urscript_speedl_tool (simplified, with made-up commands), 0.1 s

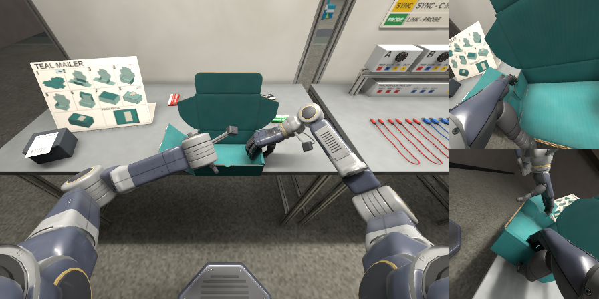R 128 508 407, -17 99 0, -99 -17 -2, 21, tips 16 30 123, 21 66 125, 4 66 125, -13 66 121, -28 63 110. L -69 473 383, 16 97 17, 52 7 -85, 96, tips 15 36 106, 21 -129 107, 4 -130 108, -13 -131 104, -31 -125 84. Base. Head 0 49. Camera 1399, 0 75 66, 100 0 0

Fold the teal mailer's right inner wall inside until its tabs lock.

right: speedl(in_tool([0.000, 0.000, 0.000, 0.00, 0.00, 0.00]), a=5)
right: rq_move(240)
right: set_thumb([0.005, 0.015, -0.005])
right: set_index([0.000, 0.000, 0.000])
right: set_middle([0.000, 0.000, 0.000])
right: set_ring([0.000, 0.000, 0.000])
right: set_little([0.000, 0.000, 0.000])
left: speedl(in_tool([0.000, 0.000, 0.000, 0.00, 0.00, 0.00]), a=5)
left: rq_move(0)
left: set_thumb([0.000, 0.000, 0.000])
left: set_index([0.000, 0.000, 0.000])
left: set_middle([0.000, 0.000, 0.000])
left: set_ring([0.000, 0.000, 0.000])
left: set_little([0.000, 0.000, 0.000])
set_base([0.000, 0.000, 0.00])
set_head([0.00, 0.00])
